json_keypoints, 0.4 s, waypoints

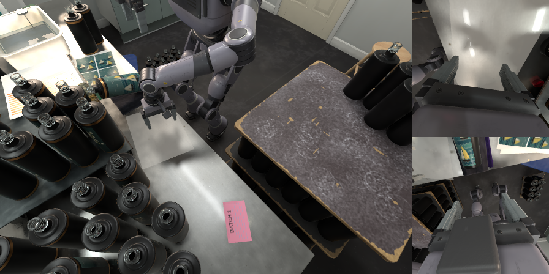R 401 47 299, 0 0 -100, 0 -100 0, 94. L 513 314 64, -1 1 -100, 96 -28 -1, 94. Camera 692 775 705, -35 -39 -85, -76 65 2
{"right": {"points": [400.5, 46.7, 418.8, 400.8, 103.7, 298.8, 400.6, -10.3, 298.8]}, "left": {"points": [514.3, 313.4, 183.5, 568.1, 298.1, 63.0, 458.7, 330.2, 64.0]}}

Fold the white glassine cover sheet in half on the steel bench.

{"right": {"points": [400.6, 46.7, 418.7, 400.8, 103.8, 298.8, 400.6, -10.2, 298.7]}, "left": {"points": [545.9, 309.1, 144.4, 600.5, 293.9, 24.3, 491.0, 325.9, 24.6]}}
